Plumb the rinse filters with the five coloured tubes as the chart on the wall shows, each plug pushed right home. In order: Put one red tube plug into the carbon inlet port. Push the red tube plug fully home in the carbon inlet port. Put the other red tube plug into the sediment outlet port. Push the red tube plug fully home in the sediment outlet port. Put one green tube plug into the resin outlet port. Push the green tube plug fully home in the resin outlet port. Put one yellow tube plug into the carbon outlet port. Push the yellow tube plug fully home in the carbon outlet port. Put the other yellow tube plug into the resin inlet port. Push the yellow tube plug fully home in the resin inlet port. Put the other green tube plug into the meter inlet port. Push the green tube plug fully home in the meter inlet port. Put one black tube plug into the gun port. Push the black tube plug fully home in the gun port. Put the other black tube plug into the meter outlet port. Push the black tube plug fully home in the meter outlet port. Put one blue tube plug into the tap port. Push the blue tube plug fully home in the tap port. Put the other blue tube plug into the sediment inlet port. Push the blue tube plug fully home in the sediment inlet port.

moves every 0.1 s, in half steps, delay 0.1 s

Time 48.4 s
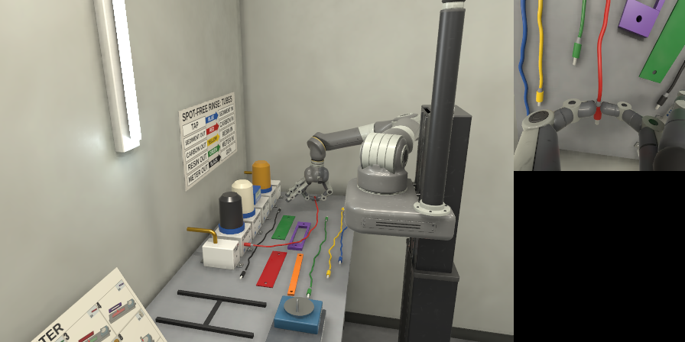C517 R561674679495600507400495500005t500483657i530626655m500511659r470626655e642579617

R461432430506448498500e495402488
R459454427506446498500e491418491
R453470427504444498500e490452495
R445488431502444496500e480480505
R438502438502444496500e469494516
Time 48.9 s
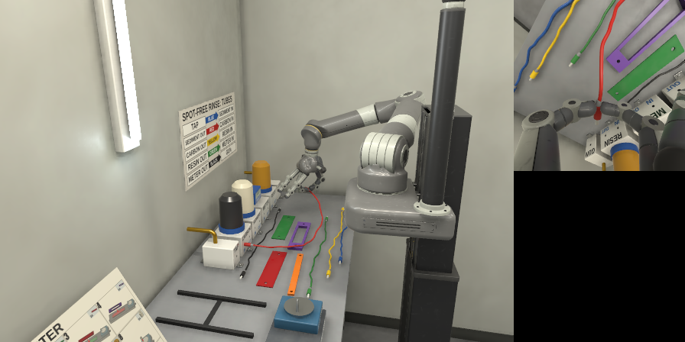C517 R552658662494599511409499457005t500483657i530626655m500511659r470626655e642559614

R430518442498444498500
R428532447496446496500
R426538449496446496500e436518532
R422540449498446496500e434524532
R425552451498448496500e426532533
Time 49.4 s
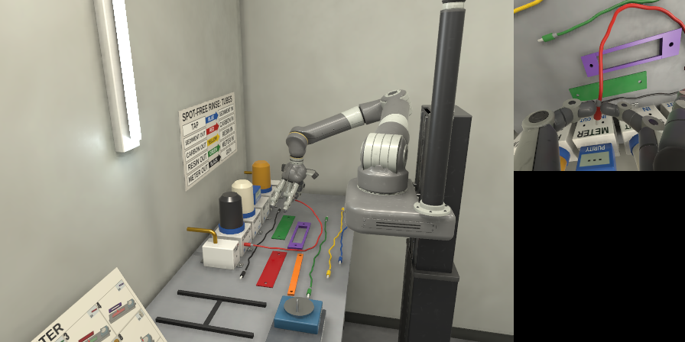C517 R532663644492600506449502414005t500483657i530626655m500511659r470626655e628560621

R427564459498456498500e424540529
R442576478498474500500e435552524
R458574499498490500500e451552517
R470550508e465538510
R475524510
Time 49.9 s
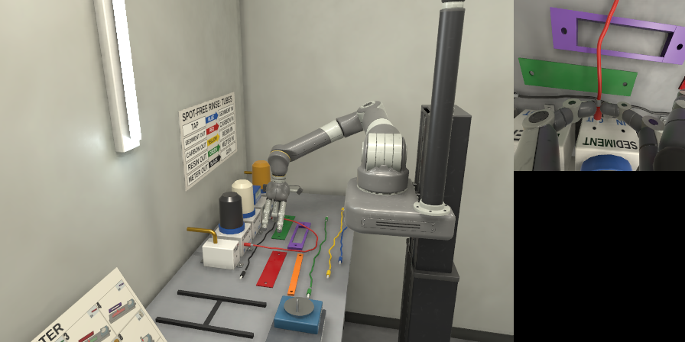C517 R515681636494600502480500402005t500483657i530626655m500511659r470626655e609571629

R482508507502500502500
R492504503
hold
hold
hold
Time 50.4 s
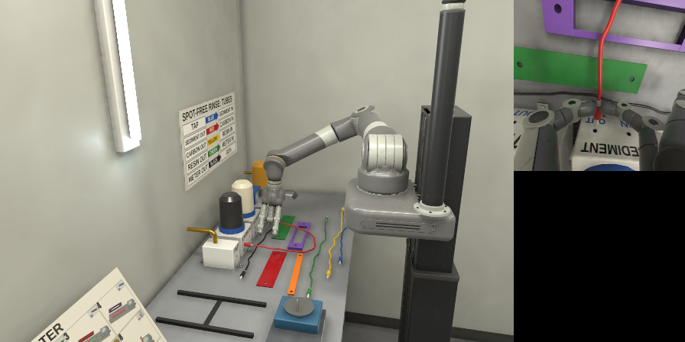C517 R511685638493600502480501402005t500483657i530626655m500511659r470626655e605574629

hold
R500500500
R496500500
R490500503
R488500505
R490500505
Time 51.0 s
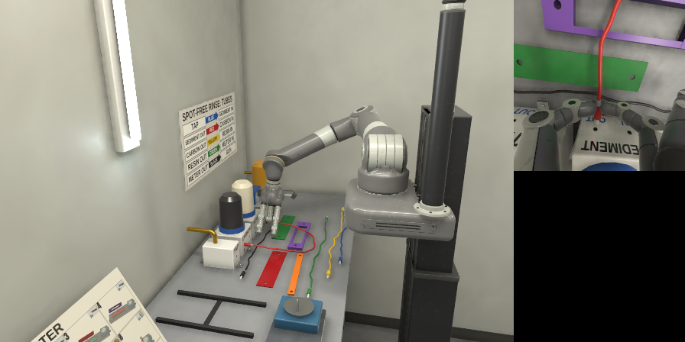C517 R509685638493600502480501402005t500483657i530626655m500511659r470626655e604574630

R490500503
R490500503
R490500503
R490500503
R490500503
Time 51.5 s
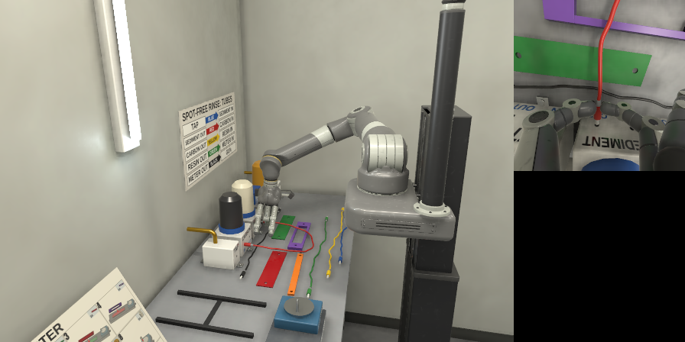C517 R507685639493600502480501402005t500483657i530626655m500511659r470626655e601575630

R490500503
R488498501
R488496501e492504501
Re496504500
R494498500
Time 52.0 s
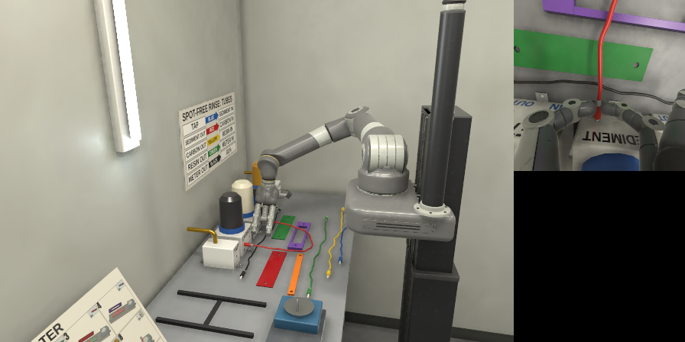C517 R504684640493600502480501402005t500483657i530626655m500511659r470626655e599575630

hold
hold
Rt500512493m500480488
Rt500505498m500492496
Rt500499500m500500501
Rt500498500m500501500
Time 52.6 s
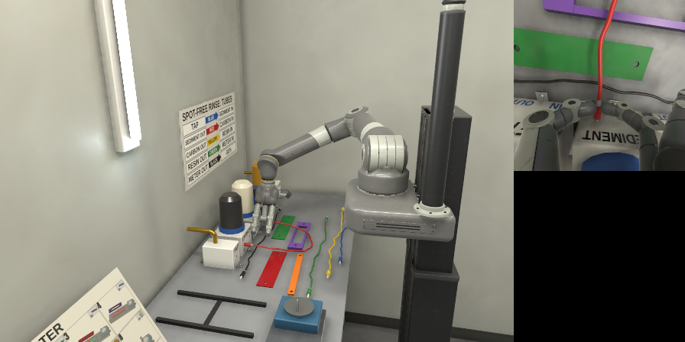C517 R504684640493600502480501402005t500483657i530626655m500511659r470626655e599575630

Rt500497499m500502499
Rt500496500m500503499
Rt500496500m500503499
Rt500498500
Rt500501500
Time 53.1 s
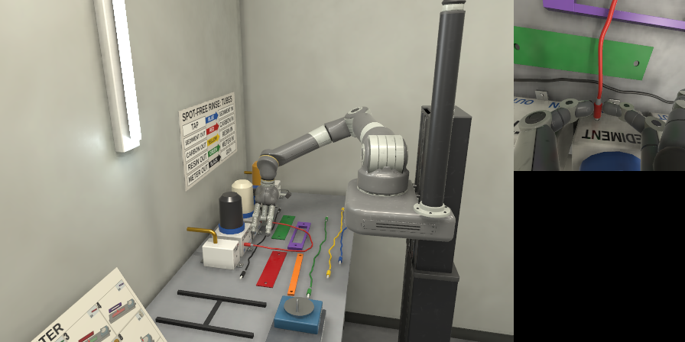C517 R504684640493600502480501402012t500479657i530626655m500515660r470626655e599575630

Rt500501500
R500500500500502500500
R504504500503502510500
R510506497505504522500
R514506495506504528500m500501500e580534491
R514506495506504530500i500499501m500502500r500500501e585540486
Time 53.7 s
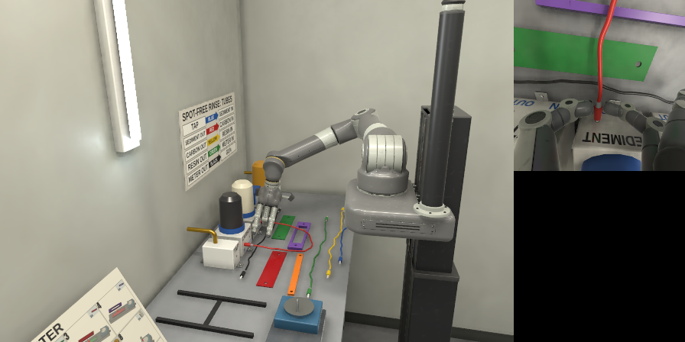C517 R505685639483598505479501402014t500479657i530626655m500516659r470626655e605577630

R512508495506502530500m500502501r500499501
R512508495506502528500t500500501m500502501
R506500498503502518500i500499501r500499501
hold
hold
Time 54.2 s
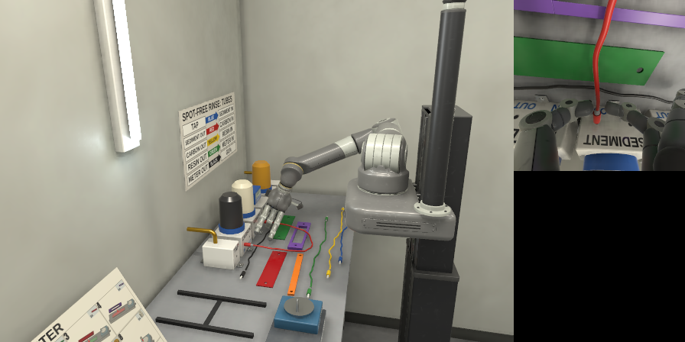C517 R507686638462592510476500403017t500478658i530625657m500519660r470625656e625586625

hold
hold
hold
Rt500505500m500495500
hold
Rt500505500m500495500
